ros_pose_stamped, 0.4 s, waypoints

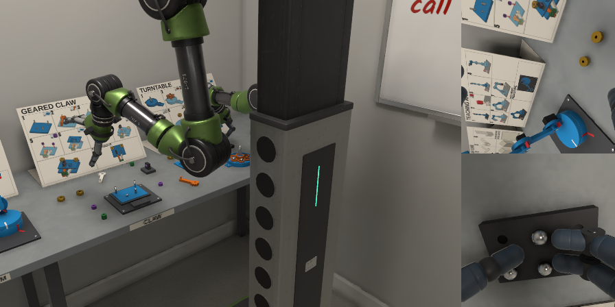R 558 -288 38, 0 0 -100, 8 100 0, 22, tips 0 -20 130, 12 19 131, -12 19 131. L 464 341 232, 80 21 -56, -54 -14 -83, 126, tips 0 75 145, 12 -74 147, -12 -74 147. Base. Camera -733 751 692, 70 -59 -39, -65 -76 -1
right_pose: {position: {x: 0.5584, y: -0.2882, z: 0.0379}, orientation: {x: -0.038, y: -0.999, z: -0.001, w: 0.001}}
right_gripper: {position: 0.0221}
right_thumb: {thumb_x: 0.0000, thumb_y: -0.0203, thumb_z: 0.1298}
right_index: {index_x: 0.0115, index_y: 0.0191, index_z: 0.1305}
right_middle: {middle_x: -0.0115, middle_y: 0.0187, middle_z: 0.1307}
left_pose: {position: {x: 0.4639, y: 0.3411, z: 0.2320}, orientation: {x: -0.699, y: 0.539, z: -0.287, w: 0.373}}
left_gripper: {position: 0.1261}
left_thumb: {thumb_x: 0.0000, thumb_y: 0.0752, thumb_z: 0.1454}
left_index: {index_x: 0.0115, index_y: -0.0741, index_z: 0.1465}
left_middle: {middle_x: -0.0115, middle_y: -0.0741, middle_z: 0.1465}
base: {forward: 0.0000, left: 0.0000, turn_left: 0.000}

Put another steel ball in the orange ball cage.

right_pose: {position: {x: 0.5587, y: -0.2876, z: 0.0137}, orientation: {x: -0.038, y: -0.999, z: -0.001, w: 0.000}}
right_gripper: {position: 0.0220}
right_thumb: {thumb_x: 0.0000, thumb_y: -0.0197, thumb_z: 0.1297}
right_index: {index_x: 0.0115, index_y: 0.0186, index_z: 0.1304}
right_middle: {middle_x: -0.0115, middle_y: 0.0188, middle_z: 0.1306}
base: {forward: -0.0002, left: 0.0000, turn_left: 0.000}
